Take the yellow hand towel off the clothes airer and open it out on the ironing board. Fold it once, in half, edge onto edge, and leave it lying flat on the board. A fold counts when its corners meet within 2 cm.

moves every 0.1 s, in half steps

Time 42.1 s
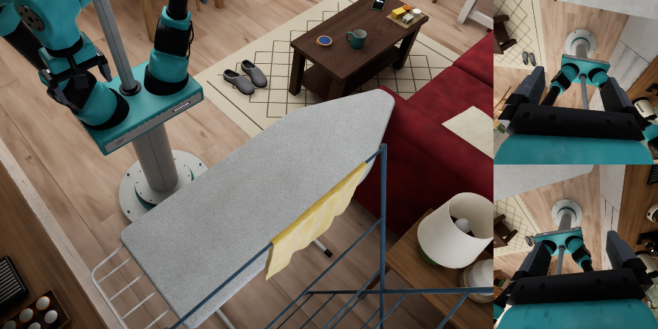C556 R410655404500600500422500438094 L481646478500600500422500437094

hold
L504504496498502500500
L511510489494504498496
L524520476488506497500
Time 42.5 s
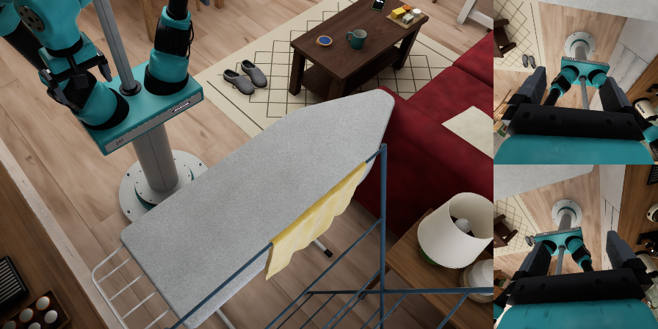C556 R410656404500600500422500438094 L482647476500600497421499438090

L536530465484508497495
L551542452478512496500
L564554442470516494495
L572560433465518492500
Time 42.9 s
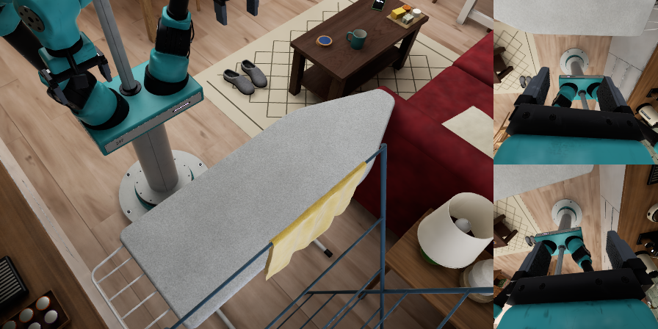C556 R410656404500600500422500438094 L495658465502597478415490448080

L575560429463518492495
L579564424461520491500
L577564427461520491495
L577564427459520491500
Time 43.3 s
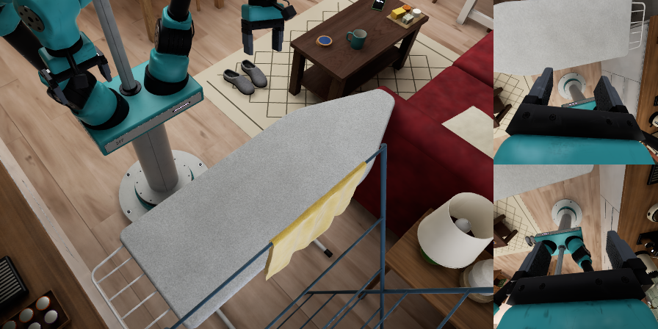C556 R410655404500600500422500438094 L509670450503589454409484463070

L577564427461520493494
L579562426461520493500
L577560429461518493495
L579562428459518491500
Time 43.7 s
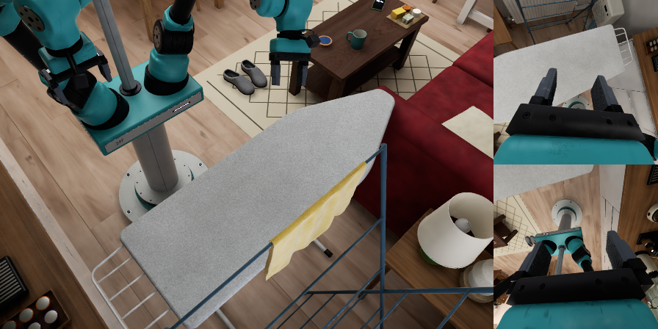C556 R410656404500600500422500438094 L528685432497570428403481485059

L575560429461518491495
L577564427461520493500
L577562429461520493495
L577562429459520493500
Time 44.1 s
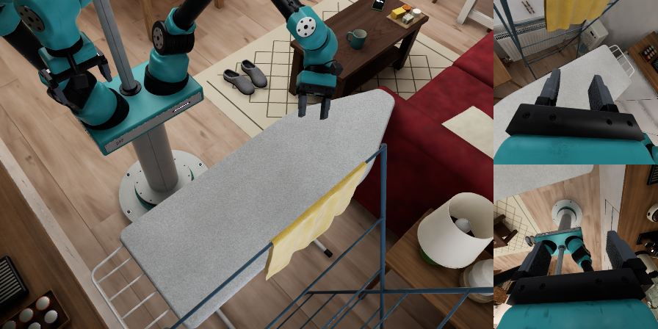C556 R410656404500600500422500438094 L545699416489547413401485504049

L575560429459520493495
L573560431461518493500
L569558431463518492497
L558554432468516494500
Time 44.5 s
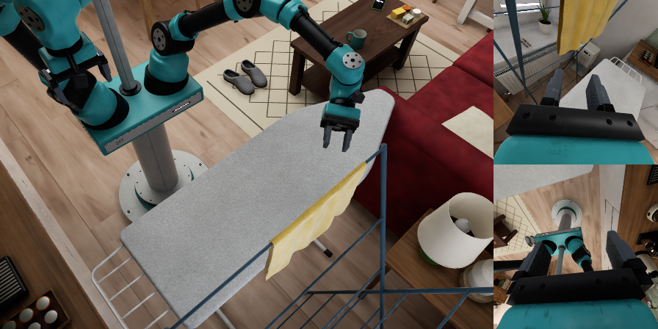C556 R410655404500600500422500438094 L558710403479526406402493519041

L545554431472514494500
L528550434480510495500
L512546437486506497500
L500538446490504499500
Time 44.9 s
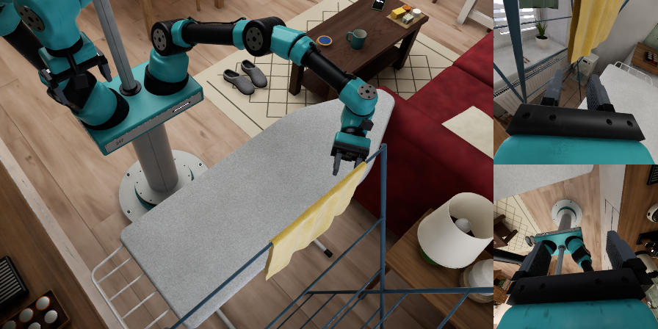C556 R410656404500600500422500438094 L565722387472512405404500528041

L493528456
L492520466
L492514476
L497508488
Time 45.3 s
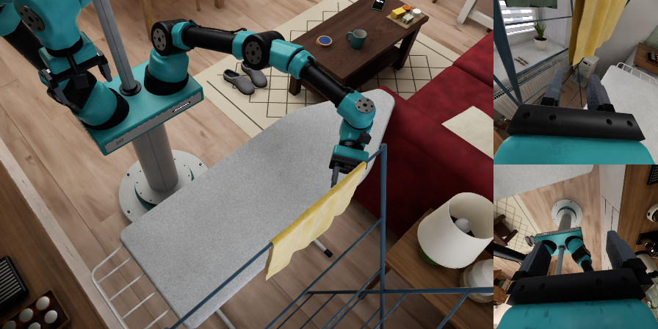C556 R410655404500600500422500438094 L564726381472510405404500529041

hold
hold
hold
L498498494
L495498488
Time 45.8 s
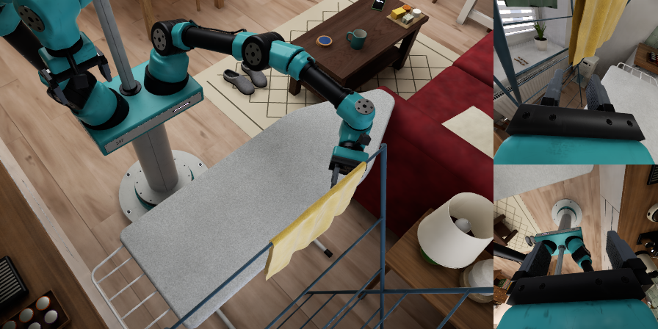C556 R410655404500600500422500438094 L563726380472510405404500528041

L493498478
L490496473
L486496469
L486494471
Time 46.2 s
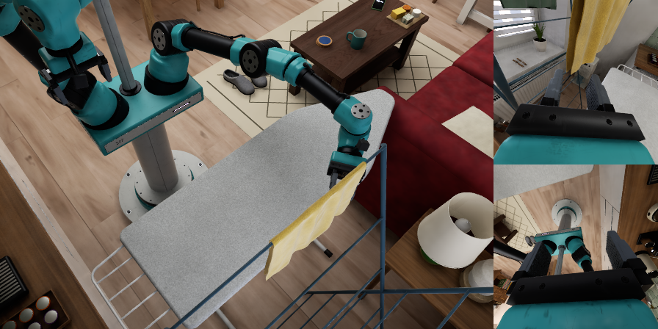C556 R410655404500600500422500438094 L561725375472510405404500529041

L486498473
L484498477
L485500479
L483500481500500500497
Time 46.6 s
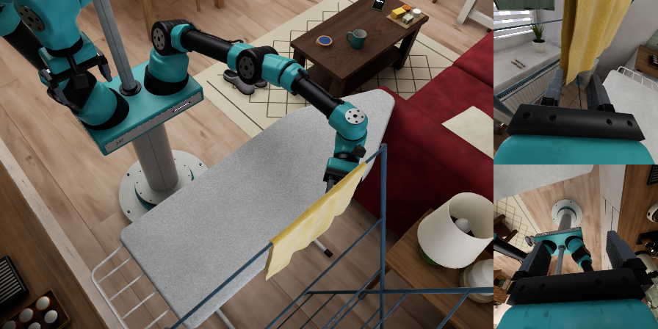C556 R410655404500600500422500438094 L557724369472510405404500529041

L481500489
L480498495500500500494
L478500501
L474500504500500500497
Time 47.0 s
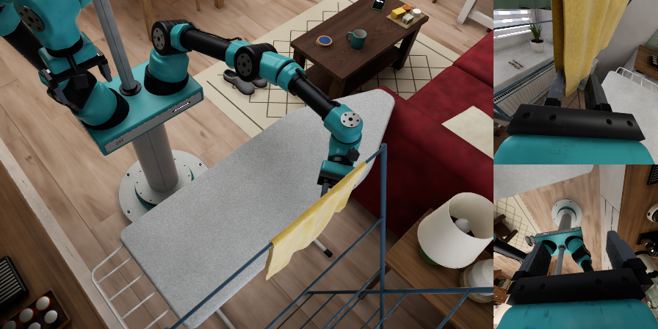C556 R410656404500600500422500438094 L553725368472510405404500529035

L476498506
L478502505
L484500505
L490498503
